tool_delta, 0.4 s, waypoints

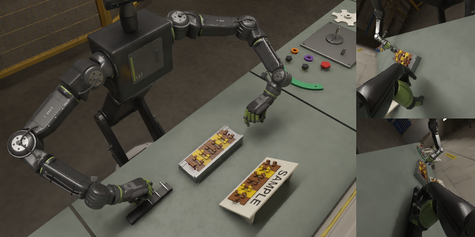R -148 1042 527, 36 93 -3, 70 -25 66, 6, tips 17 32 106, 18 62 108, 7 44 75, -9 40 66, -21 39 60. L 310 1016 864, 8 97 -25, 95 0 32, 32, tips 15 -14 124, 15 -79 125, 7 -43 74, -10 -40 66, -21 -40 59. Base. Camera 1066, -2 75 66, 100 3 0

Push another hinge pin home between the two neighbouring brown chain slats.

R502499505500500500497t500503499i500497499m500500499r500500499l500500499 L500500500500500500501t500500500i500499500m500500500r500500500l500500500 B500500500
